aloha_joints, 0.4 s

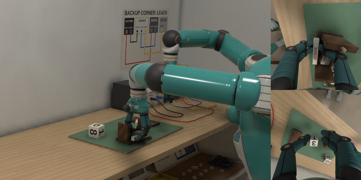R joints 105 91 -66 122 -75 91 135, 420 -278 160, 0 0 -100, -20 98 0, 27, tips 0 -23 145, 12 22 146, -12 22 147. L joints 118 15 -85 63 -82 82 46, 507 -119 42, -1 1 -100, 90 -45 -2, 10, tips 0 14 145, 12 -13 147, -12 -13 146. Torso joints 404. Camera 208 1465 564, 19 -96 -21, -98 -20 5
[2.059, 0.267, -1.491, 1.106, -1.435, 1.430, 0.800, 0.08, 0.000, 0.014, 0.145, 0.012, -0.013, 0.147, -0.012, -0.013, 0.146, 1.829, 1.583, -1.157, 2.129, -1.302, 1.596, 2.363, 0.22, 0.000, -0.023, 0.145, 0.012, 0.022, 0.146, -0.012, 0.022, 0.147, 0.404]

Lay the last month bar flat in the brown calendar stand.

[2.054, 0.258, -1.496, 1.097, -1.439, 1.425, 0.798, 0.00, 0.000, 0.003, 0.141, 0.012, -0.004, 0.143, -0.012, -0.005, 0.143, 1.829, 1.584, -1.157, 2.129, -1.302, 1.596, 2.363, 0.22, 0.000, -0.023, 0.145, 0.012, 0.022, 0.146, -0.012, 0.021, 0.146, 0.404]
